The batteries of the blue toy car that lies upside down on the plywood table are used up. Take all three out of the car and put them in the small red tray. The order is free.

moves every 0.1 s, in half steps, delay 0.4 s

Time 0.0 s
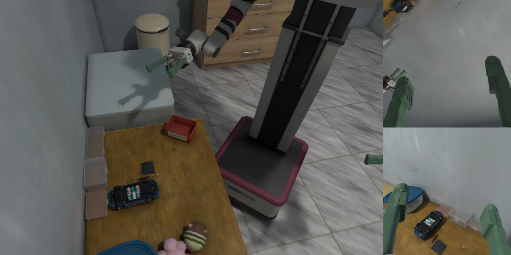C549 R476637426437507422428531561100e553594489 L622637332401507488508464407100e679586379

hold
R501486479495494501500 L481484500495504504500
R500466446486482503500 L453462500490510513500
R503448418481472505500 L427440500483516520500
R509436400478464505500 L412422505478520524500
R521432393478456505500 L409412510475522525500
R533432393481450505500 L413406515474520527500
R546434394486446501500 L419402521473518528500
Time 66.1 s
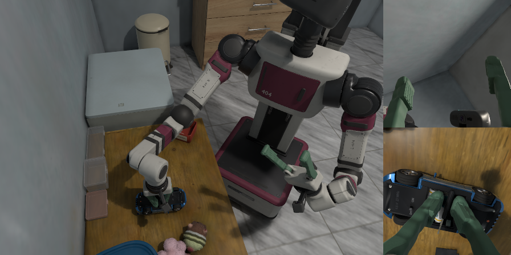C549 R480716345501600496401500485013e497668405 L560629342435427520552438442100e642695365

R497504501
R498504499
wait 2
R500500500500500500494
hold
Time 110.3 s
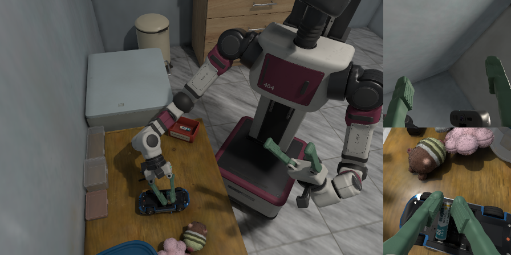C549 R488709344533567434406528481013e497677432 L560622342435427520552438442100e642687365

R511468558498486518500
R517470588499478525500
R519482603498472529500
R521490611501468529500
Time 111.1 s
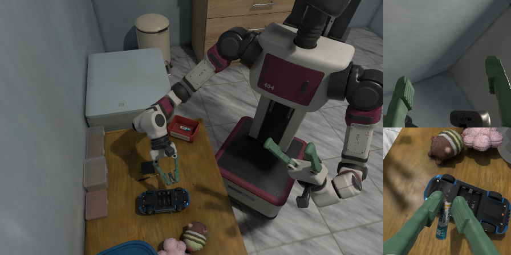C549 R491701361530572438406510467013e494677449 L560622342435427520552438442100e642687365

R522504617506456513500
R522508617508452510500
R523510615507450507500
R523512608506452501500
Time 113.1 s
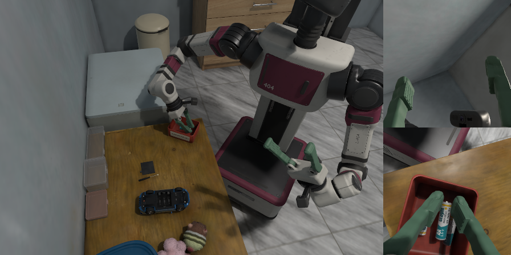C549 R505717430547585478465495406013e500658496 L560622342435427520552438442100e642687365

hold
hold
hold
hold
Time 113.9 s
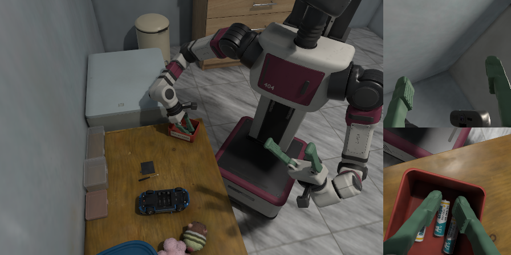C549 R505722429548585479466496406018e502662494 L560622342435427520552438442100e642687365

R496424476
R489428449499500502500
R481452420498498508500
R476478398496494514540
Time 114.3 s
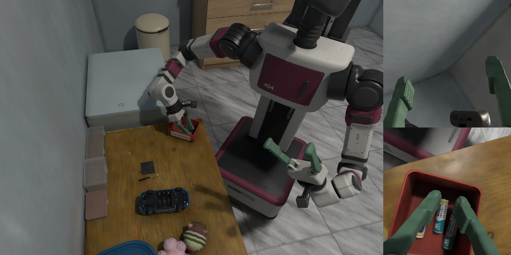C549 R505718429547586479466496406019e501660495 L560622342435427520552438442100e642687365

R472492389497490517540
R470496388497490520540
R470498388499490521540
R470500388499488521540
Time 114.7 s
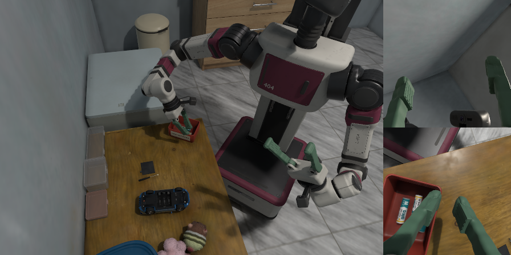C549 R502705416544587479467493406019e492656489 L560622342435427520552438442100e642687365

R472502389500486519540
R471504391503484518540
R471506391506482518540
R471508393507480519540
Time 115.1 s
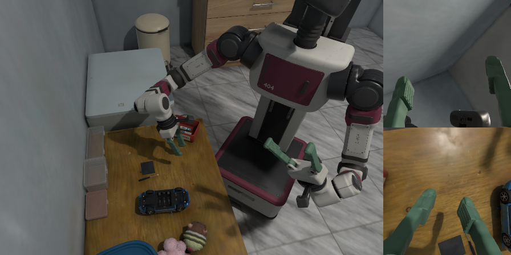C549 R495705392533592481477488403037e490671461 L560622342435427520552438442100e642687365

R474510404507478519532
R476510417508478517500
R480512436508478517500
R485512456508480517500
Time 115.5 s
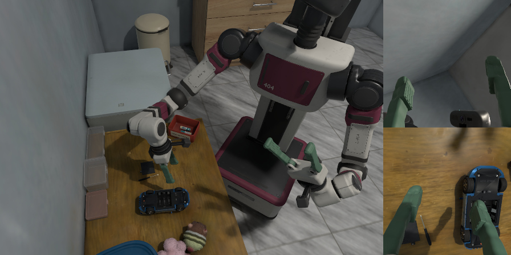C549 R489706367524596488491490401073e492672432 L560622342435427520552438442100e642687365

R489508479505488510500
hold
R497502501
R499502502499500502500
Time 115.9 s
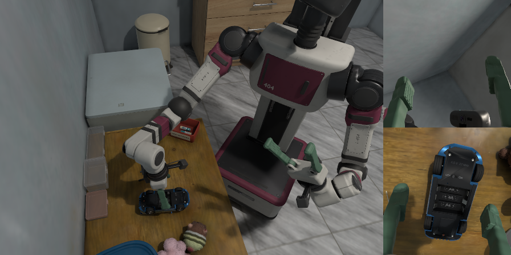C549 R484708351514599499509498400100e495664410 L560622342435427520552438442100e642687365

hold
hold
R500526500
R501550498
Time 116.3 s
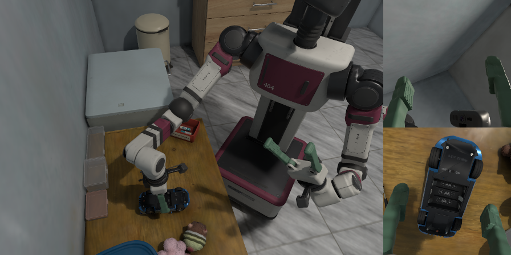C549 R483709349511599501512500401100e496661405 L560622342435427520552438442100e642687365

R501554498
R498544499
R500534500
R500526500
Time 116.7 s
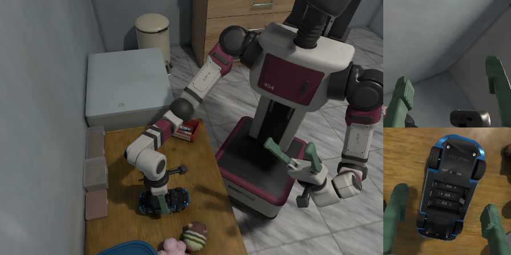C549 R484713350511599502513500401100e496662406 L560622342435427520552438442100e642687365

R500516500
R500508500
hold
hold
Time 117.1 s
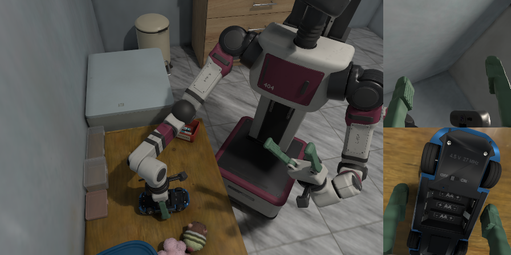C549 R484722349511599502513500401100e498663405 L560622342435427520552438442100e642687365

R500500500500500500469
hold
hold
hold
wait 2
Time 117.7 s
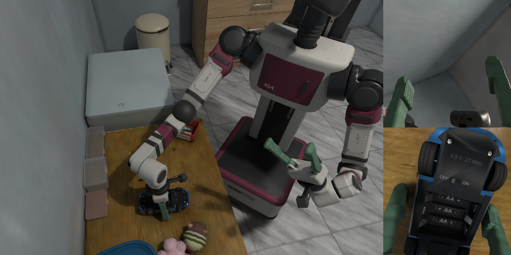C549 R484724349510599501513500401100e499663405 L560622342435427520552438442100e642687365

hold
hold
hold
hold
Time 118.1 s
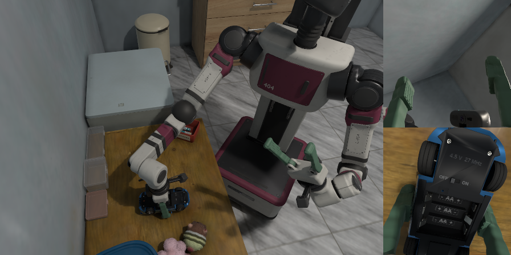C549 R484724349510599501513500401083e499663405 L560622342435427520552438442100e642687365

hold
hold
R497486501500506500500
R496476500500514500500
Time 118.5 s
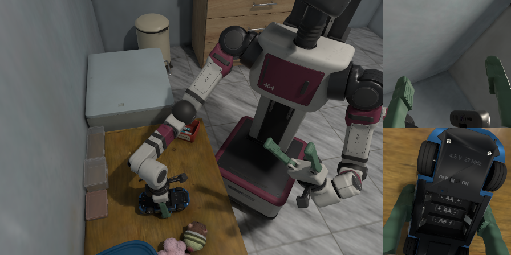C549 R484724349510599501513500401082e499663405 L560622342435427520552438442100e642687365

R490482501500528500500
R487492502500542500500
R485498502500548500500
R485498502500550500500
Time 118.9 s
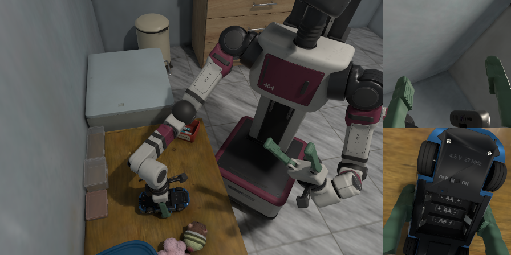C549 R483723349510599501511500401082e498663405 L560622342435427520552438442100e642687365

R485500502500552500500
R485500502499552502500
R485498502499552502500
R482498503500552500500
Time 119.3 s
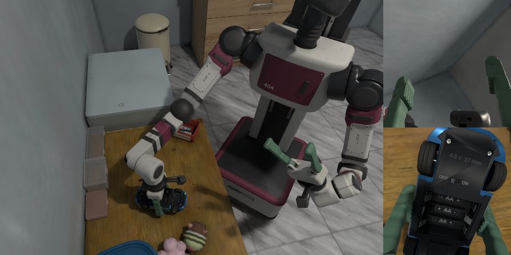C549 R481720350510599498482500402082e497663407 L560622342435427520552438442100e642687365

R482498503500552500500
R483498501500552500500
R485500502500552500500
R484500504500552500500
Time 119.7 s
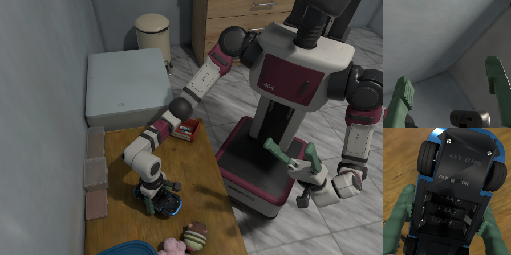C549 R477720350508599494445500416082e495664409 L560622342435427520552438442100e642687365

R484498504499552502500
R483498501499552502500
R483498501500552500500
R484498504500552500500
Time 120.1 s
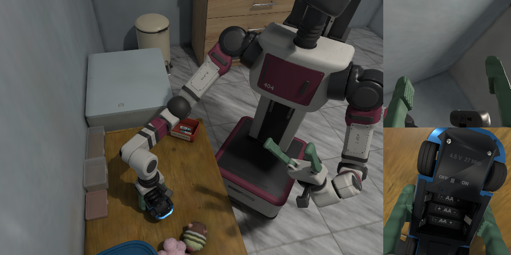C549 R473720351506599492417500444082e494664411 L560622342435427520552438442100e642687365

R484498504500552500500
R484500504500552500500
R482500503500552500500
R482498503500552500500
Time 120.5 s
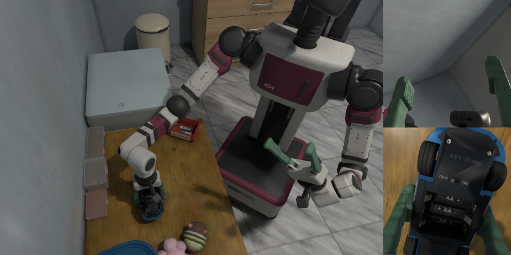C549 R470720351502599490402500481082e493664412 L560622342435427520552438442100e642687365

R485498502500552500500
R485498502499552502500
R484498504499552502500
R484498504500552500500
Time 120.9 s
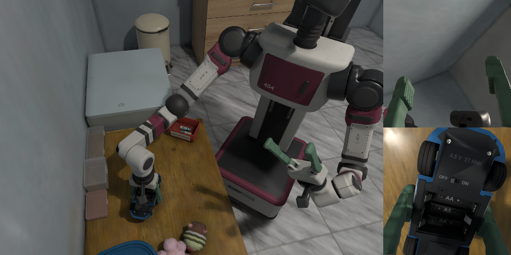C549 R466721352498599490402500521082e492663413 L560622342435427520552438442100e642687365

R484498504500552500500
R484498504502550501500
R484498504500550500500
R485498502500548500500
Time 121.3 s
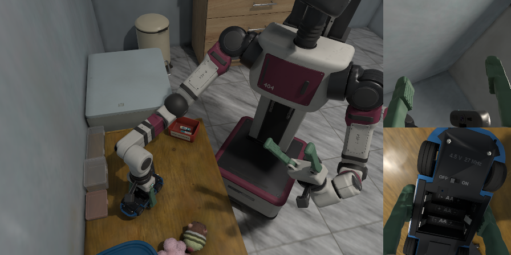C549 R462720353494599491418500558082e491662412 L560622342435427520552438442100e642687365

R486500503500542500500
R490502501500534500500
R495512501500522500500
R497520501500510500500
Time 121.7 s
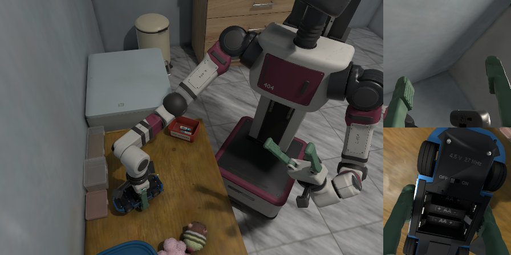C549 R459720354491599494447500585082e491660411 L560622342435427520552438442100e642687365

R500514500
hold
hold
hold
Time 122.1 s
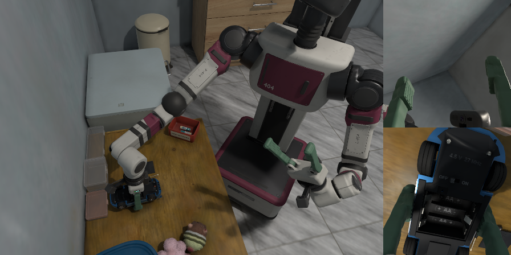C549 R456722354490599497470500596082e490657408 L560622342435427520552438442100e642687365

R500500500500500500518
hold
hold
hold
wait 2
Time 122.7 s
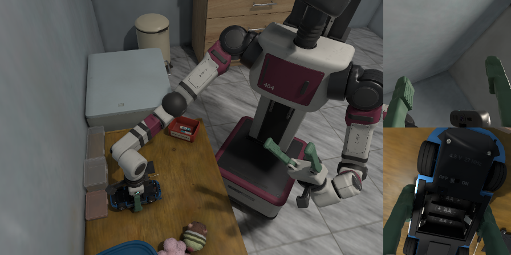C549 R456724354490599497472500596082e490657408 L560622342435427520552438442100e642687365

hold
hold
hold
hold
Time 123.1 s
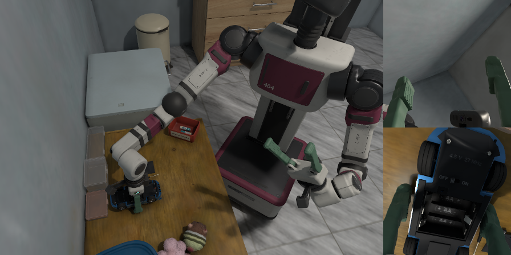C549 R456724354490599497471500596098e490657408 L560622342435427520552438442100e642687365

R499466502
R501434503499500502500
R505424508491496506500
R508428514484490511500
R511434523480484518500
R516442531473472528500
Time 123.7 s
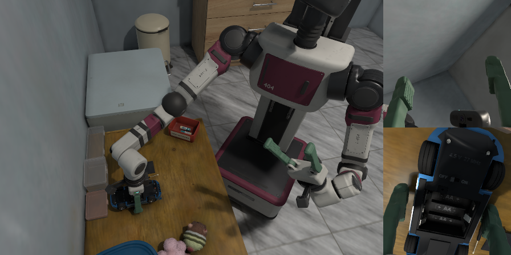C549 R456721354490599497472500596100e490657408 L560622342435427520552438442100e642687365

R521450534472460534500
R524456538475452536500
R525464536484450534500
R524470533489450529500
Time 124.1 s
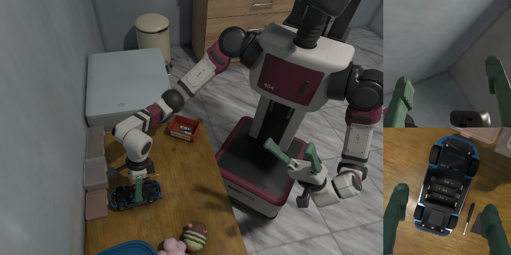C549 R458705357481597485465507593100e488664421 L560622342435427520552438442100e642687365

R521476531493456524500
R520480529497466517500
R517484522501476510500
R509492512500488504500
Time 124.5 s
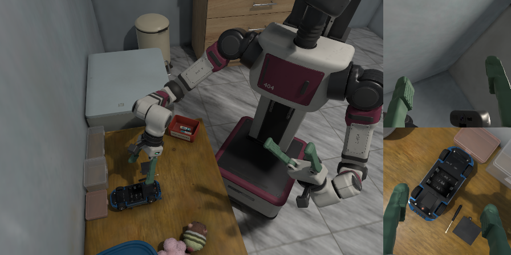C549 R463695365466585460434509574100e488671443 L560622342435427520552438442100e642687365

hold
hold
hold
hold
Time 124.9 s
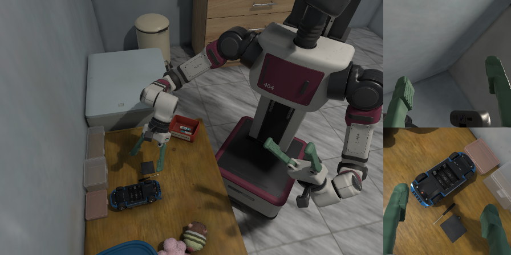C549 R467691371467579448416500554100e486668455 L560622342435427520552438442100e642687365

hold
hold
hold
hold
